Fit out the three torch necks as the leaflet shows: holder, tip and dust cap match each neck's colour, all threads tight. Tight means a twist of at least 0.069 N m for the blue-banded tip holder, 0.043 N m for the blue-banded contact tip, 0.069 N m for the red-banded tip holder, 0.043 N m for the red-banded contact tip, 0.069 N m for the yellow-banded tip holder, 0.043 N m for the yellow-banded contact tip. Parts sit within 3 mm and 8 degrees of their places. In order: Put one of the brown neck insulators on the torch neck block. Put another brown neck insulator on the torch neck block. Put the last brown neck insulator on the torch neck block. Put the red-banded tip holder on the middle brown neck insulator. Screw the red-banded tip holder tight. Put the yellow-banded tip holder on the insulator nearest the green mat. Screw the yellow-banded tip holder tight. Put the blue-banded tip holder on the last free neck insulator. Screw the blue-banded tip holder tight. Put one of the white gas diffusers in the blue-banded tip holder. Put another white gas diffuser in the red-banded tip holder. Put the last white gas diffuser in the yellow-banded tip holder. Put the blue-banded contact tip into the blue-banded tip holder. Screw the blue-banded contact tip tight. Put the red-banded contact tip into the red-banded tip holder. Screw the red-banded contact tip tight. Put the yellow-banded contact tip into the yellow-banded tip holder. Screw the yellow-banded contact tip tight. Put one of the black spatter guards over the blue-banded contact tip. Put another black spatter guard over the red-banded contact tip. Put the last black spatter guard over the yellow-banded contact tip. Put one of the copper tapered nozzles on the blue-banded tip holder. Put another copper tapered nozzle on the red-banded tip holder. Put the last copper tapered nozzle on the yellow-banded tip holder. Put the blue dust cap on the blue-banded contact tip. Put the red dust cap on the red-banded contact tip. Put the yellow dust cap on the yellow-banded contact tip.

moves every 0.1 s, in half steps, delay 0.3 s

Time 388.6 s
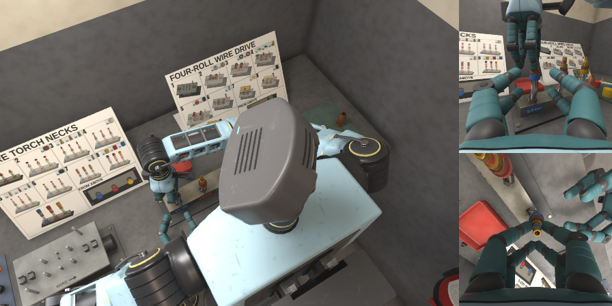C560 R451740352500600500484500401010t518489631i519515631m481504631r481494630e524693376 L458746334490478597599500511042t519529631i519470632m481471631r481529631e412705265

R507498506500556500500
hold
hold
hold
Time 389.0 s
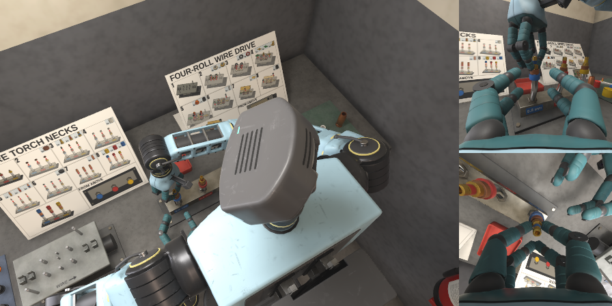C560 R452740354500600500444500417010t518489631i519515631m481504631r481494630e525695376 L458746334490478597599500511042t519529631i519470632m481471631r481529631e412705265

hold
hold
Rt500510496i500483493m500484492r500515492
Rt500499500i500499500m500501500r500501500
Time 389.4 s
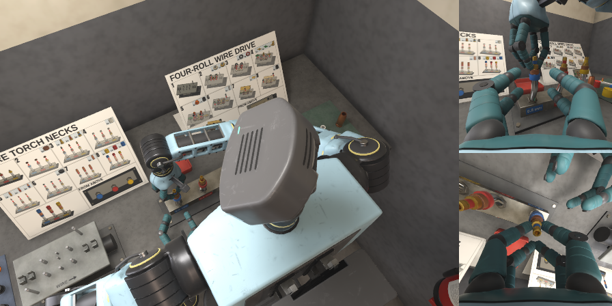C560 R453740355500600500436500423010t518489631i519515631m481504631r481494630e525695376 L458746334490478597599500511042t519529631i519470632m481471631r481529631e412705265

Rt500498500i500502500m500502500r500498500
Rt500496500i500504500m500504500r500496500
Rt500491500i500510500m500514500r500487500
Rt500490500i500510500m500514500r500487500
Rt500494500i500504500
Rt500499500i500498500
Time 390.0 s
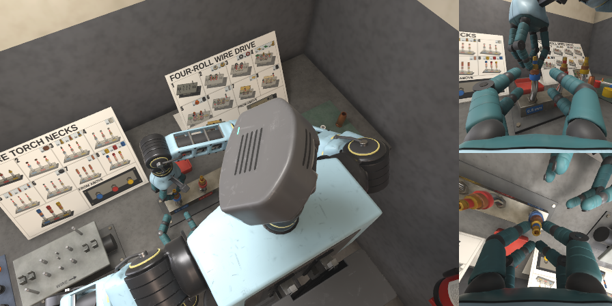C560 R452740354500600500437500423017t518485631i519518631m481508631r481491631e525695376 L458746334490478597599500511042t519529631i519470632m481471631r481529631e412705265

hold
hold
Rm500501500r500499500
hold
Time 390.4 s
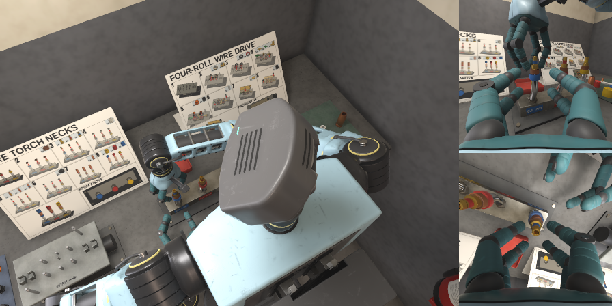C560 R452740354500600500437500423028t518478631i519523631m481521631r481479631e525695376 L458746334490478597599500511042t519529631i519470632m481471631r481529631e412705265

hold
R501498497500484500500
R499498494500462500500
R495498489500432500500
R495498485501410502500
R495498483501396502500
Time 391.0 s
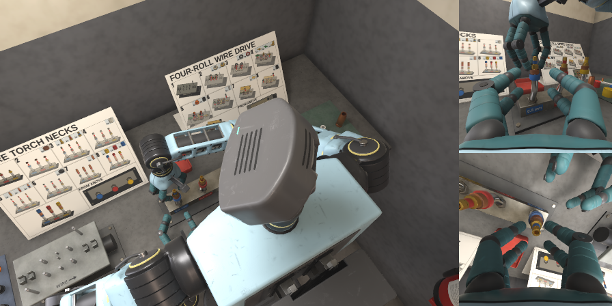C560 R452740354500600500440500420027t518478631i519521631m481522631r481478631e525695376 L458746334490478597599500511042t519529631i519470632m481471631r481529631e412705265

R499498483501390502500
R501498482502388499500
R505500481500386500500e494488501
R507500482502386499500
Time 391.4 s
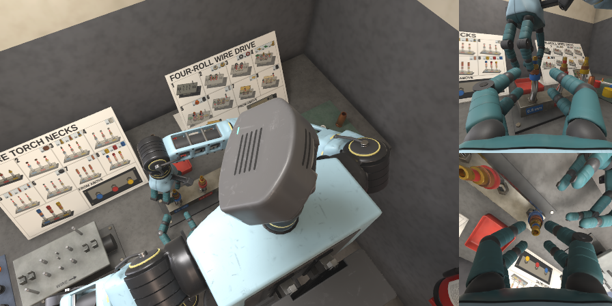C560 R451740352500600500484500401027t518478631i519521631m481522631r481478631e523691376 L458746334490478597599500511042t519529631i519470632m481471631r481529631e412705265

R511500480500386500500
R512498482500388500500
R515498485500388500500
R517498488500388500500
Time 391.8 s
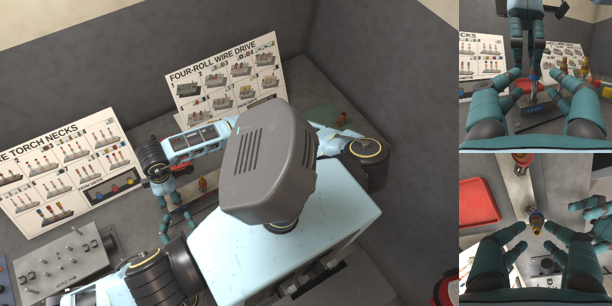C560 R451740349500600501546501411027t518478631i519521631m481522631r481478631e523689377 L458746334490478597599500511042t519529631i519470632m481471631r481529631e412705265

R519498489500386500500
R521498493500386500500
R524498494500386500500
R523498498500386500500
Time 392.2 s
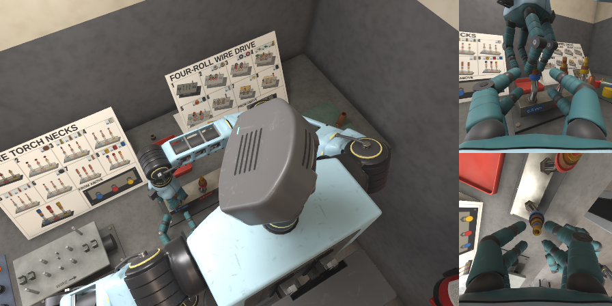C560 R453740347500600501589501455027t518478631i519521631m481522631r481478631e523687379 L458746334490478597599500511042t519529631i519470632m481471631r481529631e412705265

R522500501500386500500
R521500504500388500500e513492514
R520500506500388500500
R519500509500388500500
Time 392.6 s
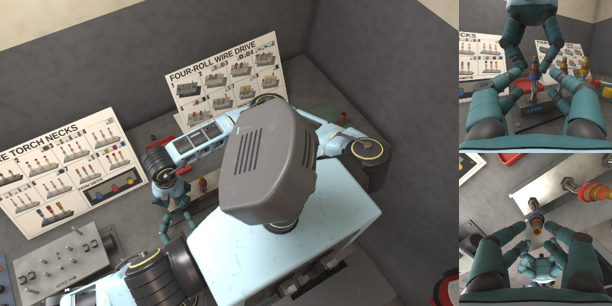C560 R456740346499600500597501525027t518478631i519521631m481522631r481478631e525684381 L458746334490478597599500511042t519529631i519470632m481471631r481529631e412705265

R516498511500386500500
R515498513500386500500
R511498515500386500500
R511500515500386500500
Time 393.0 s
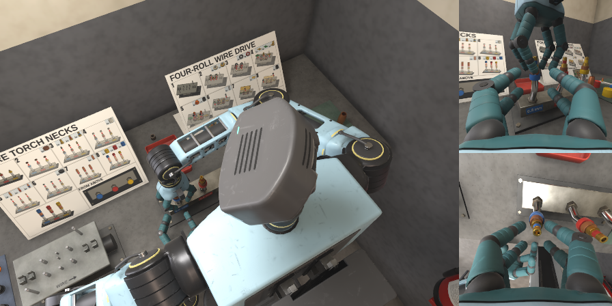C560 R459740347499600500570501572027t518478631i519521631m481522631r481478631e527682384 L458746334490478597599500511042t519529631i519470632m481471631r481529631e412705265

R506498519500386500500
R504498520500386500500
R502498519500388500500
R499498518501388502500
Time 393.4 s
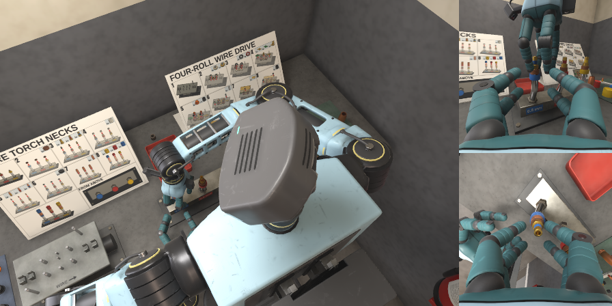C560 R460740350499600500506500600027t518478631i519521631m481522631r481478631e528679386 L458746334490478597599500511042t519529631i519470632m481471631r481529631e412705265

R496498515501386502500
R491498515500386500500
R489498514502386499500
R488498512502386499500
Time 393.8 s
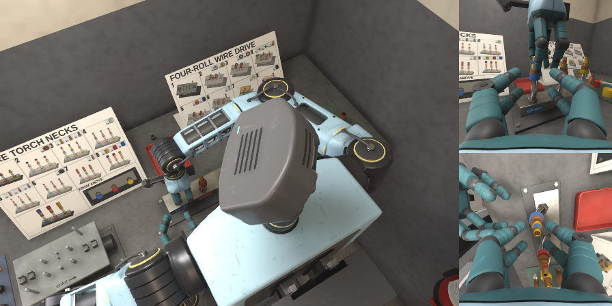C560 R460740352499600499453500588027t518478631i519521631m481522631r481478631e529677387 L458746334490478597599500511042t519529631i519470632m481471631r481529631e412705265

R489500509500390500500
R488500507501404502500
R491498504501424502500
R494498501501452502500
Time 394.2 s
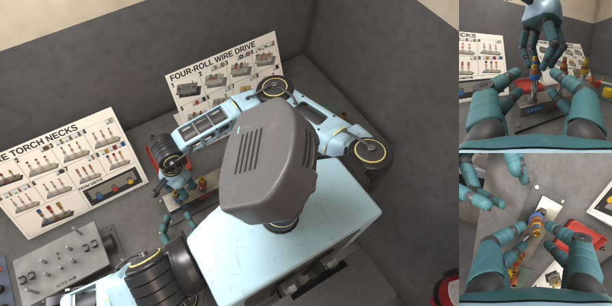C560 R458739355500600500410500543027t518478631i519521631m481522631r481478631e527675386 L458746334490478597599500511042t519529631i519470632m481471631r481529631e412705265

R500498500500476500500
R502500499
hold
hold
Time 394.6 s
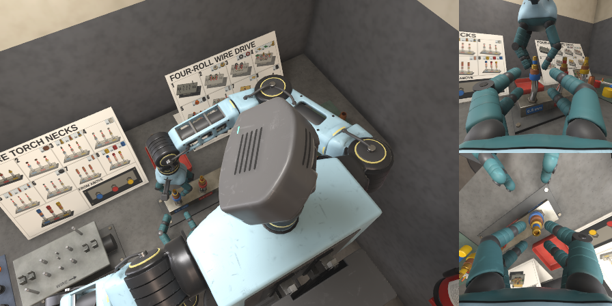C560 R456740356500600500400500502027t518478631i519521631m481522631r481478631e526674386 L458746334490478597599500511042t519529631i519470632m481471631r481529631e412705265

hold
Rt500505500i500494500m500494500r500504500
hold
Rt500505500r500504500
Rt500505500i500494500m500494500r500504500
Rt500505500i500499500m500494500r500504500
